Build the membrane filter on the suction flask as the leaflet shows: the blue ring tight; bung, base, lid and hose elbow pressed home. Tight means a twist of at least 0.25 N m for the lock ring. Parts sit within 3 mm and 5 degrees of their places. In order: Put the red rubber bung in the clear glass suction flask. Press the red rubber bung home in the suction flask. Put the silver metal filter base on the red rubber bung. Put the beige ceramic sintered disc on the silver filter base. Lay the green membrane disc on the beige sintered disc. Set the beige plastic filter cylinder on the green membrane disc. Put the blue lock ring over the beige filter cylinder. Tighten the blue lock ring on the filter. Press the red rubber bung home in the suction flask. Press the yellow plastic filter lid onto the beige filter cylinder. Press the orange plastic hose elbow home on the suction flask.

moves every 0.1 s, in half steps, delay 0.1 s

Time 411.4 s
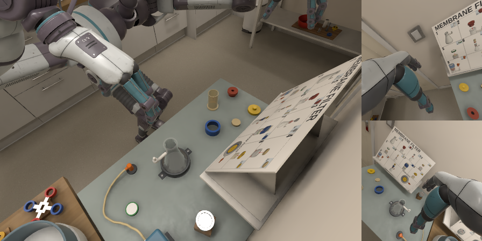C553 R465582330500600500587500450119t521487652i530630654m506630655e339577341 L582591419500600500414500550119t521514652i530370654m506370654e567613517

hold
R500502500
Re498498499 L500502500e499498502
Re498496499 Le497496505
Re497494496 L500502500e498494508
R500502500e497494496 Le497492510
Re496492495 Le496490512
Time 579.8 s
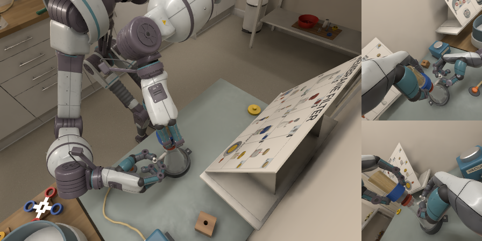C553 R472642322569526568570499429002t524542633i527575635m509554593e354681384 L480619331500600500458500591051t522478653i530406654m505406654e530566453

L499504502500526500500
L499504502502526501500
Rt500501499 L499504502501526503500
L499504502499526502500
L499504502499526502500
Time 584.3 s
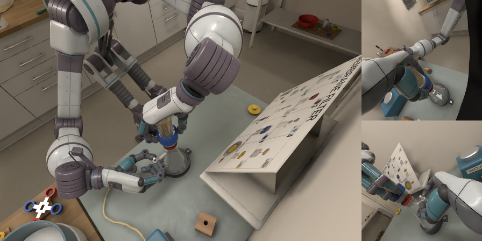C553 R472642322569526568570499429003t524542633i527575635m509554593e354681384 L481619332500600500599500515052t522478653i530407654m506406655e515588439

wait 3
Rt501501500 Lt500489499i499507499m501504499
Lt500498500i500501500m500501500
Lt500501500i500499500m500499500
hold
Li500499500m500499500
Lt500501500i500499500m500499500
Lt500504500i500496500m500496500
Lt500508500i500492500m500492500
Rt500501500 Lt500508500m500492500
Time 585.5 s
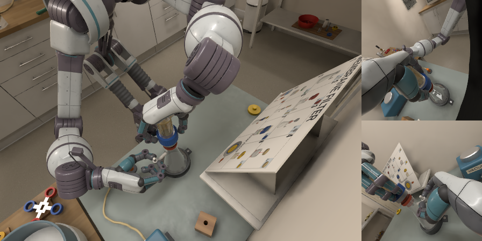C553 R472642322569526568570499429003t524542633i527575635m509554593e354681384 L481619332500600500599500515061t522482653i530402655m505401655e516588439

Lt500505500m500496500
hold
Li500499500
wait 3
Rt499502499 L500502500500486500500t500499500e519494515
L498502499500470500500e538486530
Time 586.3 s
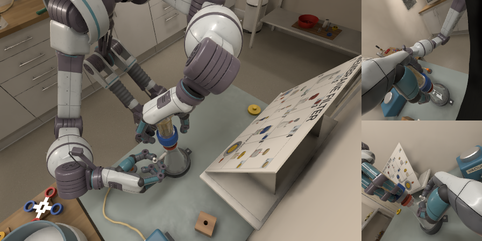C553 R472642322569526568570499429002t524542633i527575635m509554593e354681384 L481620332500600500598500518073t522489653i530396655m505396655e516588440

L500500500500462500500e551478541
L500500500500460500500e549472540
L500500500499460502500e548466542
Rt500501500 L497498501499460502500e543456542
L498500504499460502500e538454539
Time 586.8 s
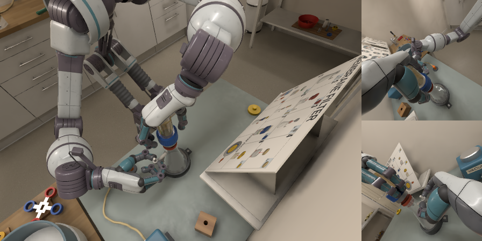C553 R472642322569526568570499429002t523542633i527575635m509554593e354681384 L481619332500600501587499550072t522488653i530396655m505396655e527580449

Rt501500500 L499500502497460501500
L500500500497460501500e529468531
L500502500499460502500
L498500499500460500500
L498500499498460499500
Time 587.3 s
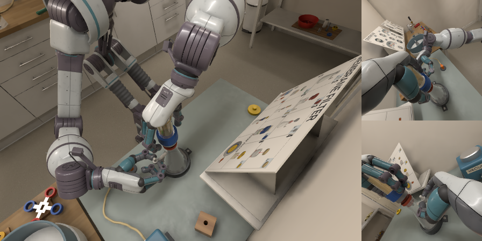C553 R472642322569526568570499429002t524542633i527575635m509554593e354680385 L481620332500600500567500574072t522488653i530396655m505396655e533573455

Re500502500 L496498498498462499500e510454519
L498500499499462502500
L500500500499462502500e506466515
L500500500500460500500e504482509
L500500500498460499500
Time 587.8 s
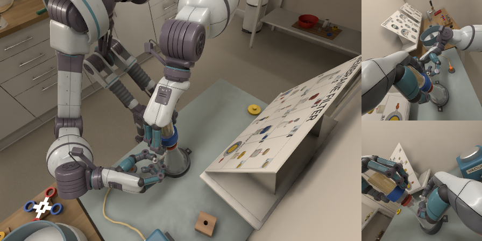C553 R472642322569526568570499429002t524542633i527575635m509554593e354681384 L480620332499600500539500592072t522488653i530396655m505396655e535563460

L498500499498460499500e498480504
Rt500500499 L500500500498462499500e499490502
L499500497500462500500
L502496496500460500500e491494491
L501498498501460498500e491504488
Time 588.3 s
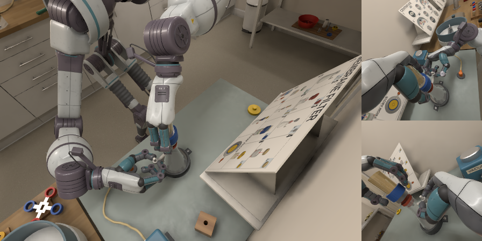C553 R472642322569526568570499429003t524541633i527575635m509554593e354680384 L481619331499600500501500600072t522488653i530396655m505396655e534559460

L498500499501460498500
Rt500501500 L498498499501462498500
L498494499499462497500e485494485
L500500500500460500500
L498502499500460500500
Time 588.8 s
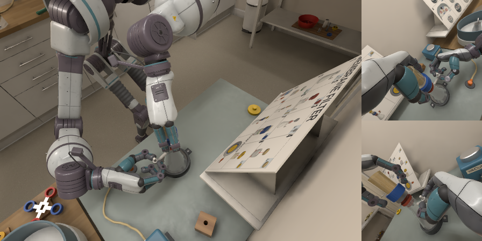C553 R472642322569526568570499429003t524542633i527575635m509554593e354681384 L480619331500600500471500596072t522488653i530396655m505396655e532558457

Rt500501500 L501502498501460498500
Ri500499499 L498500499501462498500e475496475
Rt500501501 L498500499501462498500e479520472
L501502498501462498500
L501502498501460498500
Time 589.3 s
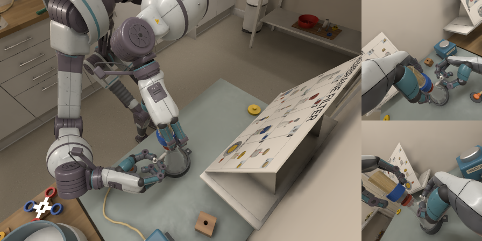C553 R472642322569526568570499429002t524542634i527575635m509554593e354681384 L480619331499600500440500580072t522488653i530396655m505396655e527559452

L498500499501460498500
L496500500501460498500
Rt500500499 L498500499501462498500e463490471
Ri500499500 L501500498501462498500
L502500496501460498500
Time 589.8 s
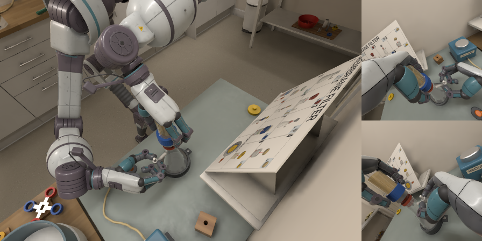C553 R472642322569526568570499429003t524541634i527575635m509554593e354681384 L481619330500600500415500553072t522488653i530396655m505396655e518559444

L499502497500464500500
L498500499500476500500
hold
hold
hold
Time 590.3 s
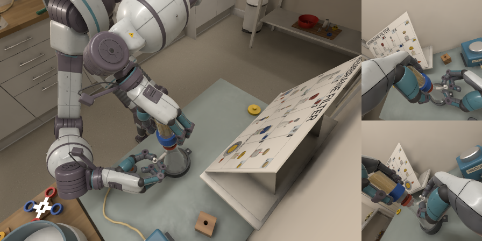C553 R472642322569526568570499429003t524541633i527575635m509554593e354681384 L481619330500600499407500537072t522488653i530396655m505396655e513559441

hold
Ri500499500 Lt500496500i500504500m500504500
Lt500493500i500507500m500507500
Lt500490500i500510500m500510500
Lt500490500i500505500m500506500
Rt500501499 Lt500497500i500505500m500506500
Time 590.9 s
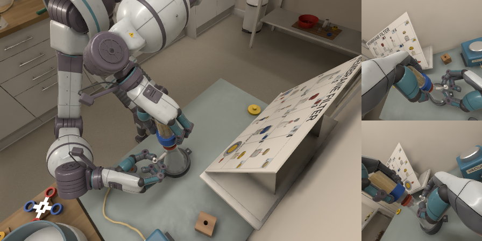C553 R472642322569526568570499429003t524541633i527575635m509554593e354681384 L481619330500600500407500537059t522482653i530403655m505403655e513559440

Li500502500m500502499
Lt500492499i500507499m501504499
Rt501501500 Lt501484497i500510498m501505498
Lt501482497i500511498m500506498
Lt501481497i499513498m500509498
hold
Ri500500499
Li500512498
hold
Ri500500501
Rt500501500
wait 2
L500500500500502500500
L500502500500510500500
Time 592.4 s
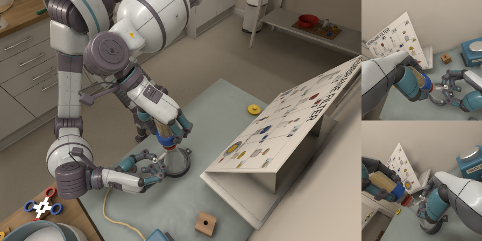C553 R472642322569526568570499429003t525542633i527575636m509554593e354681384 L481619330500600500407500537052t522478653i530407654m506406654e513559441

Rt499501499 L500502500500518500500
Ri500500499 L499504502502524501500
L497504501500526500500
L497502501500526500500
Rt500501500i500499500 L497502501500526500500
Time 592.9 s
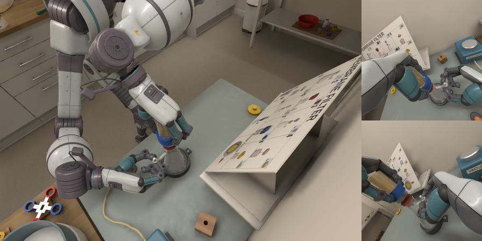C553 R472642322569526568570499429002t524542633i527575635m509554593e354681384 L481619330500600500413500550052t522478653i530407654m506406654e517560443

L499502502500524500500
L499502502500524500500
L499504502500526500500
L500502500499526502500
L499502502499526502500
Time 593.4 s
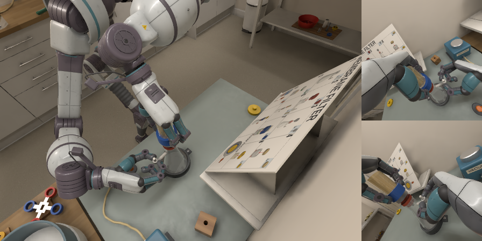C553 R472642322569526568570499429002t524542633i527575635m509554593e354681384 L480619330501600500428501569052t522478653i530407654m506406654e523561448

Rt501501500 L500502500500524500500
L499502502500526500500
L497502501500526500500
L499502502499524502500
Rt500501499 L500504500500524500500
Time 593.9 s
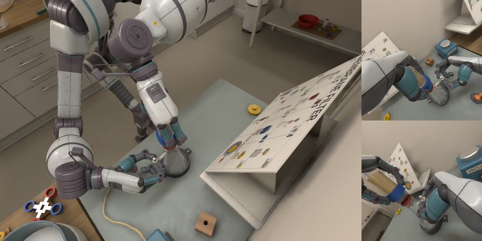C553 R472642322569526568570499429002t524542634i527575635m509554593e354681384 L480619331501600500443500582052t522478653i530407654m506406654e527563451

L500502500500526500500
L500502500502526501500
L501502503501524503500
L499502502499524502500
L499502502499526502500
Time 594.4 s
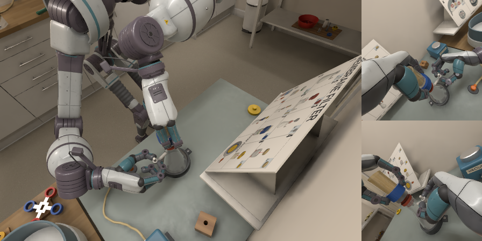C553 R472642322569526568570499429002t524542633i527575635m509554593e354681384 L480619331500600501462500592052t522478653i530407654m506406654e531566454

L499504502500526500500
L500504500500526500500
L500502500500524500500
L500502500499524502500
L499502502499526502500
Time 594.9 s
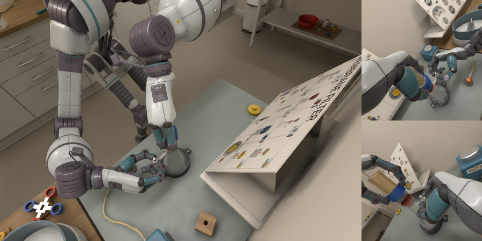C553 R472642322569526568570499429002t524542633i527575635m509554593e354681384 L480619331501600500485500599052t522478653i530407654m506406654e534571457

L501502503500526500500
Ri500499499 L502502501502524501500
L500502500502524501500
L500502500500524500500t500481497m500507499
L502502501500526500500
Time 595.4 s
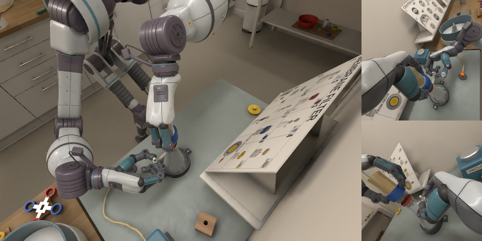C553 R472642322569526568570499429002t524542633i527575635m509554593e354681384 L480619331500600500507500600052t522478653i530407654m506406654e536575459

L502502501500526500500
L502504501500526500500
L500502500500524500500
L502502501502524501500
Rt499500500 L502502501502524501500
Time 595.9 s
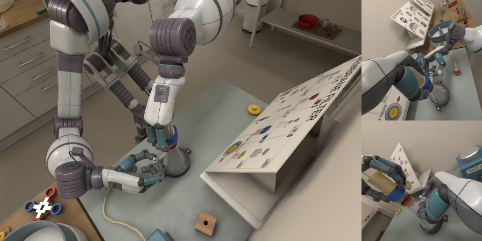C553 R472642322569526568570499429002t524542633i527575635m509554593e354681384 L480619332501600500526500596052t522478653i530407654m505406655e536579459

L502504501502526501500t500482497
L502504501500526500500
Rt500501500i500499500 L502502501500526500500
L502502501500524500500
L503502499502524501500
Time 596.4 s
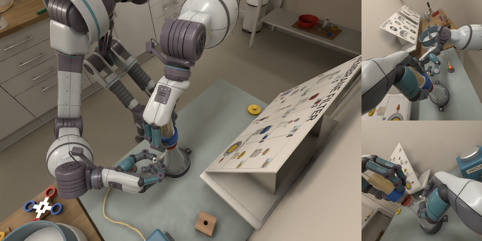C553 R472642322569526568570499429003t524541633i527575635m509554593e354681384 L480619332501600500547500588052t522478653i530407654m505406655e535583458

L500502500502524501500
L501504498502526501500
Rt500501499 L502502501500526500500
L502502501500524500500
Ri499500500 L502502501500524500500
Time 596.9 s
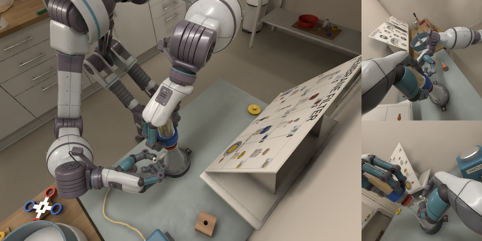C553 R472642322569526568570499429003t524541633i527575635m509554593e354681384 L481619332500600500565500576052t521478653i530407654m505406655e533587455

Ri499500500 L501502498502524501500
Ri499500500 L501504498502526501500
Rt501501499i500499500 L500502500501526498500
L502502501501526498500
L501502498500524500500
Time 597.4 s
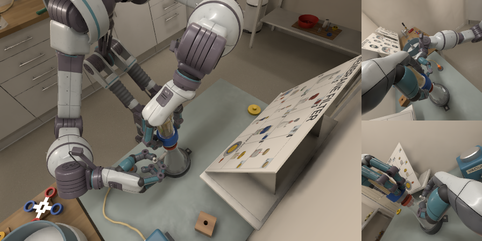C553 R472642322569526568570499429003t524541633i526575636m509554593e354681384 L481619332500600500580500560052t521478653i530407654m505406655e529590451

L501502498500524500500
Rt500502500 L502502501501524498500
L500502500503526499500
L501502498502526501500
Ri500500499 L501504498502526501500
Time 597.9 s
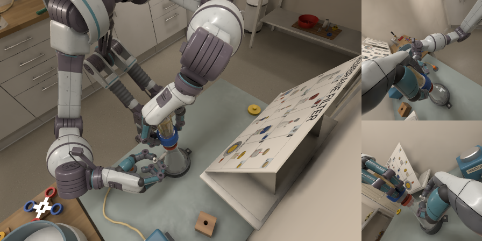C553 R472642322569526568570499429002t524542633i527575636m509554593e354681384 L481619332500600500591500542052t521478653i530407654m505406655e524590446

L500502500501524498500
L500502500501524498500
L501502498500524500500
L503502499500524500500t501483497i500511498
L500502500501516498500
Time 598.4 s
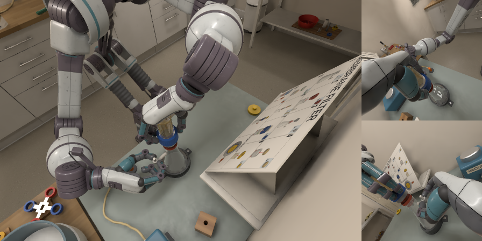C553 R472642322569526568570499429002t524542633i527575635m509554593e354681384 L481619332500600500598500522052t521478653i530407654m505406655e518589441

Rt500501499
Ri500499500
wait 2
Lt501491499i500505499m500504499
Lt500501500i500501500m500501500
Li500499500m500499500
Rt499500500
Lt500500499i500499500m500499500
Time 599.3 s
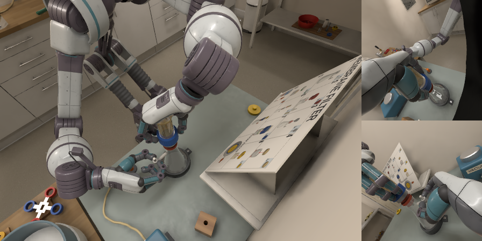C553 R472642322569526568570499429003t524542633i527575635m509554593e354681384 L481619332500600500599500515056t521481653i530405654m505404655e515588439

Lt500501500i500499500m500499500
Rt500501500 Lt500505500i500495500m500494500
Lt500508500i500490500m500490499
Lt500506500i500492500m501492499
Lm501497500
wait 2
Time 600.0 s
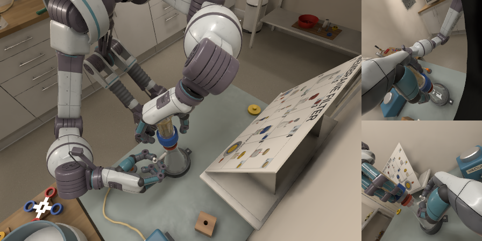C553 R472642322569526568570499429003t524542633i527575635m509554593e354681384 L481619332500600500599500515072t521488653i530396654m506395655e515588439

hold
Ri500499500
Rt501501500
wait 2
Rt500501499 L498500499500484500500e521492516
L498500499499470502500e541484529
L501498503499462502500e552476542
L501500503499460502500e551472541
L500500500500460500500e546464541
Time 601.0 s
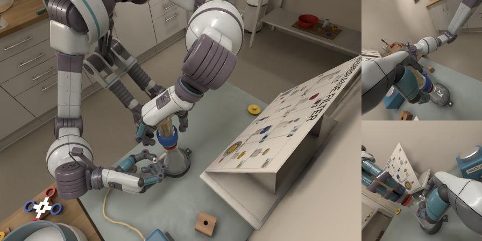C553 R472642322569526568570499429002t524542633i527575636m509554593e354681385 L481619332500600500595500530072t521488653i530396654m506396655e521585444

Ri500499499 L498502499499460502500e543460539
L500500500499460502500e538454539
L499498502499460502500
L501502503499460502500
L500502500497460501500e524466531
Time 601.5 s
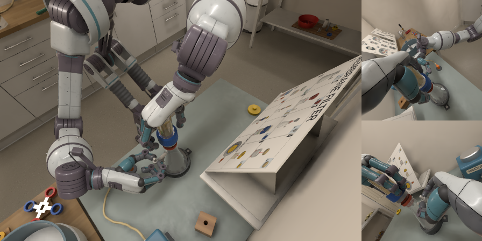C553 R472642322569526568570499429002t524542633i527575635m509554593e354681384 L481619332500600501579499561072t521488653i530396654m506396655e530575452

L498500499498460499500
L498498499498460499500
L497504501499460502500
L498500499499462502500
L498498499500462500500e504468514
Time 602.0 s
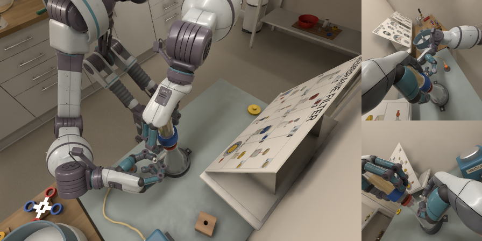C553 R472642322569526568570499429002t524542633i527575635m509554593e354680385 L480620332500600500553500585072t521488653i530396654m506396655e534566458

L498500499498462499500e502478508
L498500499498460499500e503492506
L501498498498460499500e503496504
Rt499500500 L499500497500460500500
L499498497500462500500e492488493
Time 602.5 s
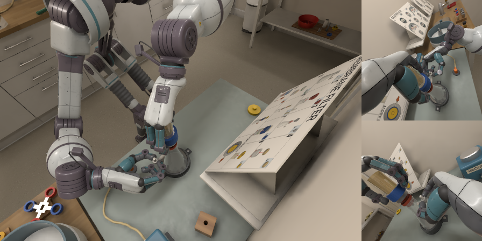C553 R472642322569526568570499429002t524542633i527575635m509554593e354681384 L480620332500600500522500598072t521488653i530396654m506396655e535562461

Ri500499500 L498504499501462498500e493502492
L498502499501460498500
Rt500501500 L498498499498460499500
Rt501501500 L498500499498460499500e485492485
L500500500501460498500
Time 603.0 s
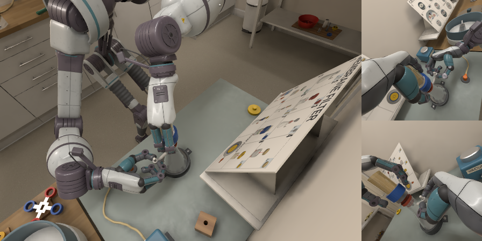C553 R472642322569526568570499429003t523541633i527575635m509554593e354680385 L480620331500600500484500599072t521488653i530396654m506396655e533559458

L499500497501462498500
L499498497501462498500e480502478
L499500497501462498500e483520477
Ri500499500 L500500500500460500500
Ri500500499 L499500497501460498500
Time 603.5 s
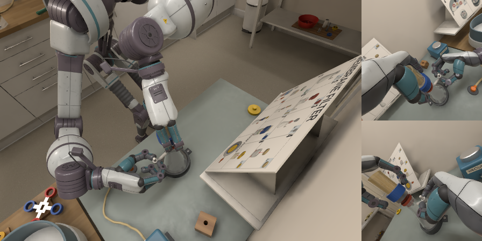C553 R472642322569526568570499429003t524542633i527575635m509554593e354681384 L480620331500600500455500589072t521488653i530396654m506396655e529560454

Ri500500499 L498498499501460498500
Ri499500500 L498500499501462498500
Ri500500501 L501500498501462498500
L501500498501460498500
Ri500499500 L501500498501460498500e463492471
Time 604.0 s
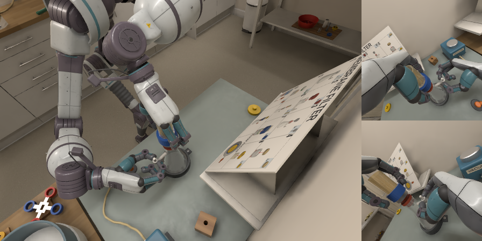C553 R472642322569526568570499429003t524542633i526575636m509554593e354681384 L480619330500600500428500569072t521488653i530396654m506396655e522559448

L500500500501462498500
L501500498501462498500
L500502500500464500500e465498472
Ri500500499 L501502498500476500500
Rt500501500 L500500500501490498500
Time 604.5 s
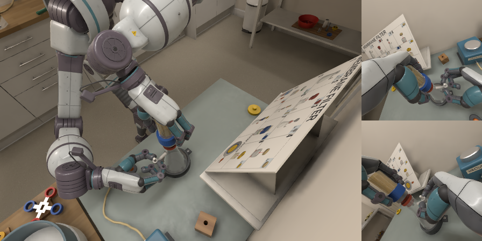C553 R472642322569526568570499429003t524542633i526575636m509554593e354680385 L481619330500600499408500539072t521488653i530396654m506396655e513558441

hold
hold
Ri500499500
Lt500494500i500504500m500504500
L500498500t500491500i500508500m500507500
Lt500489501i500510501m500510500
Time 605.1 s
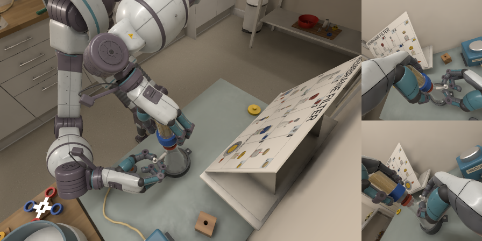C553 R472642322569526568570499429002t524542633i527575635m509554593e354680385 L481619330501600500407501537070t521487653i530397654m506397655e513558440

Lt500496501i500505501m500505500
Lt500497500i499500500m500505500
L500500500i499503499m500501499
Rt500501499 Lt501490499i500508499m500503499
Lt501483497i500512498m500505498
Lt501482497i500512498m500506499
Lt501481497i500514498m500508499
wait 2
Li499513498
